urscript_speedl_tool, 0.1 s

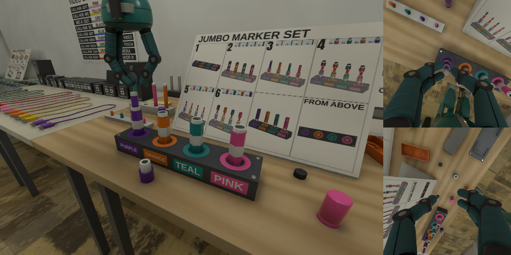R 313 -37 167, 1 100 0, 2 0 -100, 39, tips 0 -29 145, 12 28 146, -12 28 146. L -118 43 344, -3 100 6, 99 3 -14, 12, tips 0 16 146, 12 -14 148, -12 -13 147. Base. Head 40 25. Camera 205, 0 42 91, 100 0 0

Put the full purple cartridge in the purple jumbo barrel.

speedl(in_tool([0.000, 0.000, 0.000, 0.00, 0.00, 0.00]), a=5) # right
rq_move(175) # right
set_thumb([0.000, 0.000, 0.000]) # right
set_index([0.000, 0.000, 0.000]) # right
set_middle([0.000, 0.000, 0.000]) # right
speedl(in_tool([0.191, 0.032, -0.024, 0.02, -0.03, -1.57]), a=5) # left
rq_move(184) # left
set_thumb([0.000, 0.000, 0.000]) # left
set_index([0.000, 0.000, 0.000]) # left
set_middle([0.000, 0.000, 0.000]) # left
set_base([0.000, 0.000, 0.00])
set_head([0.00, 0.00])
